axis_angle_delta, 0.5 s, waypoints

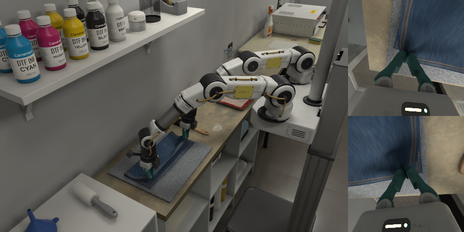R 445 246 66, 8 9 -99, 3 -100 -9, 2. L 435 553 67, 0 0 -100, 3 -100 0, 2. Camera -163 1255 961, 46 -69 -55, -84 -54 -3

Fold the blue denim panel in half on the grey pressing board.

right position: -2.2 -0.1 -3.0; rotation: -0.75 -0.14 -0.64 6.1; gripper: 0.4
left position: 0.1 0.0 -3.2; rotation: -0.06 0.08 -1.00 3.5; gripper: 0.1
